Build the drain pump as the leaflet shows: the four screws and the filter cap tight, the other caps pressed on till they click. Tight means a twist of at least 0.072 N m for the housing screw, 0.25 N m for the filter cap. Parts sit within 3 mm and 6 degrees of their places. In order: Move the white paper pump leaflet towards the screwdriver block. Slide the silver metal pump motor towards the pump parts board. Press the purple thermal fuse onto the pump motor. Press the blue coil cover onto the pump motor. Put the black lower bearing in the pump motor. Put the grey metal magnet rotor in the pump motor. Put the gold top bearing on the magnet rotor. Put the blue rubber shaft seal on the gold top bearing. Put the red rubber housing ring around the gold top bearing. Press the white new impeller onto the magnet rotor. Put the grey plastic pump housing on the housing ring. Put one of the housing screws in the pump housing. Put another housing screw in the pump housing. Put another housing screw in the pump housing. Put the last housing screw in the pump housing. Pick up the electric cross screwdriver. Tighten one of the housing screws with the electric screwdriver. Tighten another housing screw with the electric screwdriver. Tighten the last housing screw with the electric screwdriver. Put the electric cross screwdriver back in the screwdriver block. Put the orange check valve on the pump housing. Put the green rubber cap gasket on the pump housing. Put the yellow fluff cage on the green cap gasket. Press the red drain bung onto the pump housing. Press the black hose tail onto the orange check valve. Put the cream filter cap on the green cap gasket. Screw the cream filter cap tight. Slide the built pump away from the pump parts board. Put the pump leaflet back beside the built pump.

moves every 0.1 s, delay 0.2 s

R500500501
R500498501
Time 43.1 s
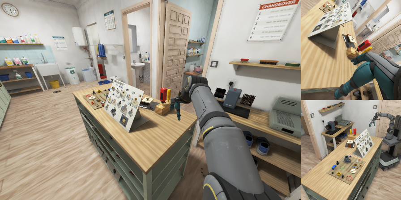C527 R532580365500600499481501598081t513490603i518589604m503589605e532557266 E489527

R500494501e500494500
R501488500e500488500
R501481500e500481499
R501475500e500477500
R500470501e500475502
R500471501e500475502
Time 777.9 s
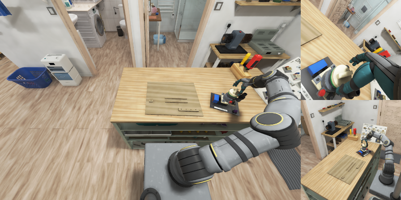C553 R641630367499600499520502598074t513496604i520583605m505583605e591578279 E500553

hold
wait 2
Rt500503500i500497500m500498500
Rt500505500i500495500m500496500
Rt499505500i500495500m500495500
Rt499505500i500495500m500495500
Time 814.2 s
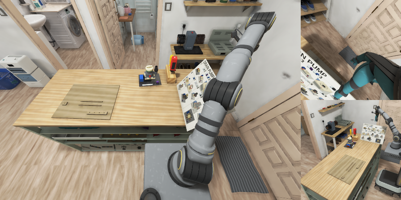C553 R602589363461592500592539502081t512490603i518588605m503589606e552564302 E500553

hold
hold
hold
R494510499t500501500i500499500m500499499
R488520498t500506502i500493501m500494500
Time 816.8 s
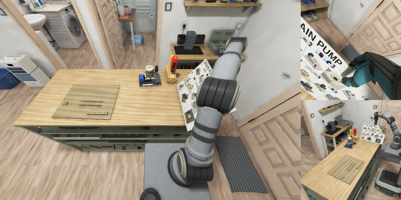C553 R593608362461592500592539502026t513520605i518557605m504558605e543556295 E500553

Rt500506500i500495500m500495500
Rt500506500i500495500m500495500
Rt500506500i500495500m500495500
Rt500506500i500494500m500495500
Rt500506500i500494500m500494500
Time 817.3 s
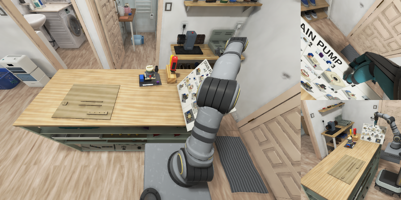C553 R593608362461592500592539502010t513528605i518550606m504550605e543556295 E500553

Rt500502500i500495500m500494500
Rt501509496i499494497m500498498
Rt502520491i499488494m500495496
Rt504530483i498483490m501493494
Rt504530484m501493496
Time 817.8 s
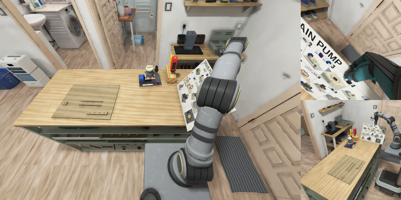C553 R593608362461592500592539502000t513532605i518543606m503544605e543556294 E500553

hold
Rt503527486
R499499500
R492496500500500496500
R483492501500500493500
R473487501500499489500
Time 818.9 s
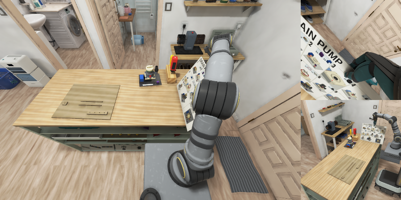C553 R582603362477597500597523502000t513535604i519544605m505545605e536552287 E500553

R494483500
hold
R500497500
R500499500500500500500
hold
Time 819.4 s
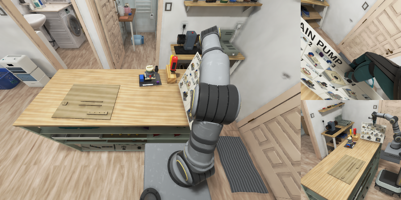C553 R576596362486599501599514502000t513535604i519544605m505545605e534551284 E500553

R501499500
R501499500
R498499499500497500500
R494499499500495500500
R491499498500491500500
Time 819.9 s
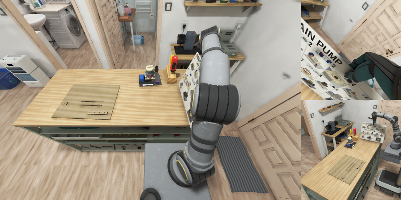C553 R576596362487599501599513502000t513535604i519544605m505545605e534551284 E500553

R489498497500489500500
R486499495500486500500
R483499493500484500500
R482499493500482500500
R481498493500481500500t504526486i497482490m499491495
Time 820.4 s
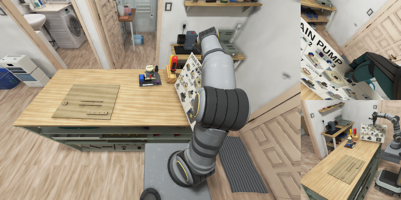C553 R572596361487599499598513515000t513535604i519544605m505545605e535549279 E500553

R480498493500481501500
R480498493500482501500
R479499494500482501500
R478499495500482500500
R477499496500481500500
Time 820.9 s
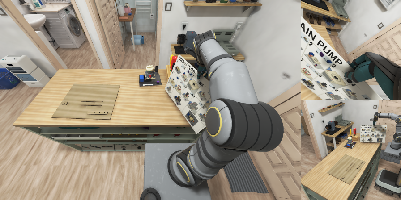C553 R563596357488599495590513542000t513535604i519544605m502545605e539547268 E500553

R476499497500481500500
R474499498500481500500
R472499499500482500500
R468498501500482501500
R465499503499482501500
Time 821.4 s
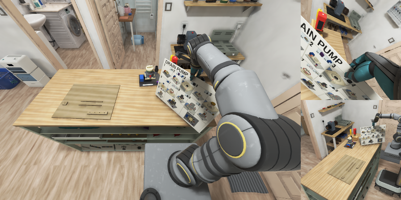C553 R553596355490599492574513566000t513535604i519544605m502545604e542546262 E500553

R464499504499481500500
R463500505500481500500
R464499506500481500500
R464499506500481501500
R465499506500482501500
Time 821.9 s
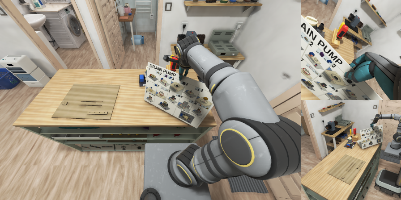C553 R538596356493599489552513584000t513535604i519544605m502545604e542546261 E500553

R464500506500482501500
R461500506500483500500i497481490
R456500507500485500500
R451500507500486500500
R450499507500487501500
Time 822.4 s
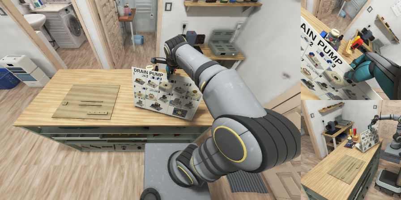C553 R521596359496599487527514595000t513535604i519544605m502545604e540546264 E500553

R453499506500488501500
R459498505500490501500
R468498503500492500500
R478498503500495500500
R488499502500497500500
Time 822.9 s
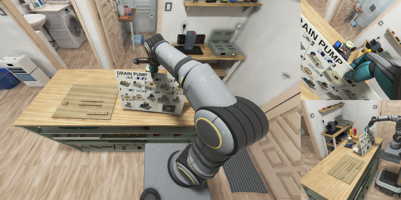C553 R500596362498599486507514599000t513535604i518544605m502544604e533547270 E500553

hold
R500499500
hold
hold
R501507501t503525487i498480489
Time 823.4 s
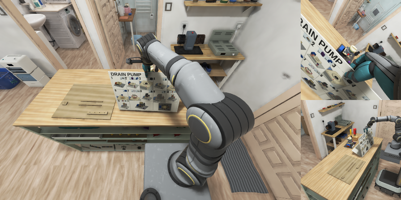C553 R494596362499599486502514599000t513535604i518544605m502544604e530548272 E500553

R501514503
R502518510497500501500
R503515517494500501500
R503512524491500500500
R502512527489500500500e475516535
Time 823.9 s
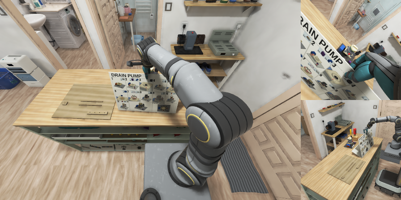C553 R494600363499599485502515599000t513535604i518544605m502544604e530548273 E500553

R501513528488500500500
R501514528488500500500
R501515525489500501500
R501514521490500501500
R500510512
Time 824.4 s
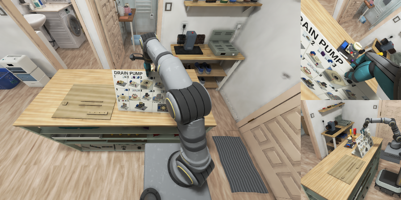C553 R494605374499595470503530595000t513535604i518544605m502544604e520555288 E500553

R500506506
R501501501
hold
hold
R501501499t501513495i499489496m501495498
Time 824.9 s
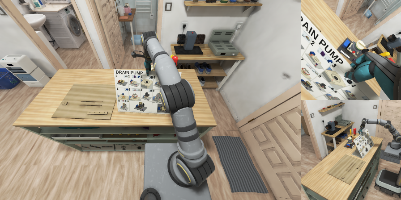C553 R494608380498592462502538592000t513535604i518544605m502544604e518562298 E500553

Rt499500500i500499500m500499500
Rt500499500i500501500m500501500
Rt500499500i500501500m500502500
R500500500t500499499i500502499m500502499
Rt500498499i500502499m500503499
Rt501491500i500510500m500508500
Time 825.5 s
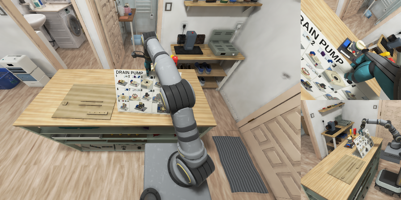C553 R495609380498592462502538592001t512532604i518546606m502546605e518562297 E500553

Rt501486500i500514500m501513501
Rt500483501i500517500m501514501
Rt500487500i500513500m501513500
Rt500492500m501509500
hold
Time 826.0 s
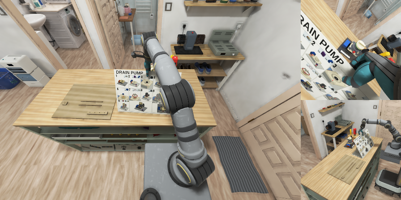C553 R494609380498592462502538592028t513519604i518560605m503559605e518562298 E500553

hold
hold
R501498501
R501494502
R502489504
R502483506
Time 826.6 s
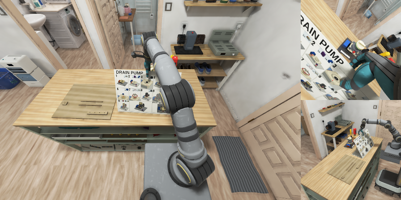C553 R494608380498592462502538592044t513511604i518568605m504568605e518562298 E500553

R501478506
R501474503
R501473498
R502476493
R503480485
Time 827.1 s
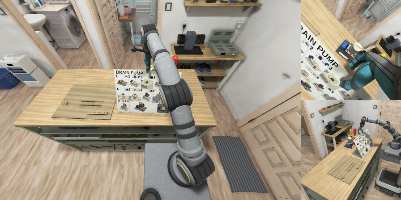C553 R494601382498592462502538592044t513511604i518568605m504568605e518565301 E500553

R503484476
R504485465
R505485454
R507485446
R507486443
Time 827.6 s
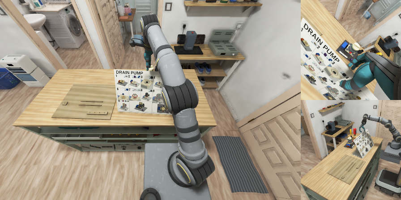C553 R495592374498592462502538592044t513511604i518568605m504568605e520559294 E500553

R507489447
R505492457
R503495470
hold
R501499495
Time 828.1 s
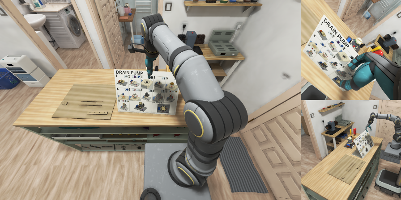C553 R498587351498593462502538593044t513511604i518568605m504568605e530548273 E500553

R501500500
hold
hold
hold
hold
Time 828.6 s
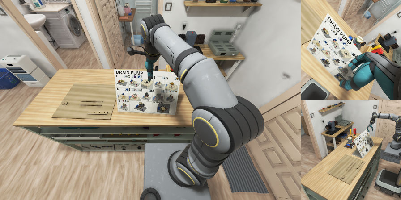C553 R498586347498592462502538592044t513511604i518568605m504568605e532547270 E500553

hold
hold
hold
hold
hold
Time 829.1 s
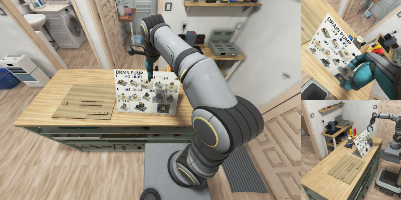C553 R498586347498592462502538592044t513511604i518568605m504568605e532547270 E500553

done
